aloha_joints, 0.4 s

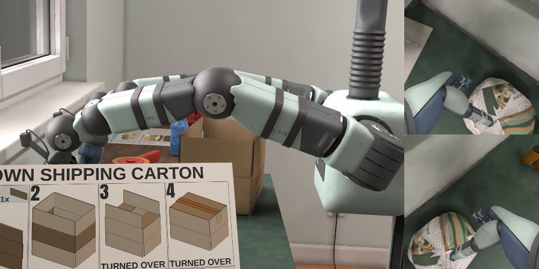R joints 108 -11 27 33 32 -59 76, 674 -5 844, 12 73 -67, 13 -68 -72, 78, tips 13 -6 105, 17 84 105, 3 85 105, -11 85 102. L joints 116 5 17 51 14 -55 79, 674 145 840, 12 -73 -67, -12 -68 72, 78, tips 12 6 105, 18 -85 106, 3 -85 105, -11 -85 103. Torso joints 586. Base. Camera 314 1266 1274, 6 -97 -22, -100 -7 4
[2.024, 0.095, 0.297, 0.895, 0.236, -0.954, 1.371, 0.97, 0.012, 0.006, 0.105, 0.018, -0.085, 0.106, 0.003, -0.085, 0.105, -0.011, -0.085, 0.103, 1.887, -0.193, 0.479, 0.578, 0.553, -1.026, 1.325, 0.97, 0.013, -0.006, 0.105, 0.017, 0.084, 0.105, 0.003, 0.085, 0.105, -0.011, 0.085, 0.102, 0.586, 0.000, 0.000, 0.000]

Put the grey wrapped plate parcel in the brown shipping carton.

[1.997, 0.089, 0.309, 0.913, 0.237, -0.908, 1.378, 0.97, 0.012, 0.006, 0.105, 0.018, -0.085, 0.105, 0.003, -0.085, 0.105, -0.010, -0.085, 0.103, 1.833, -0.214, 0.459, 0.541, 0.536, -1.009, 1.338, 0.97, 0.013, -0.006, 0.105, 0.017, 0.084, 0.105, 0.003, 0.085, 0.105, -0.011, 0.086, 0.102, 0.586, 0.000, 0.000, 0.000]
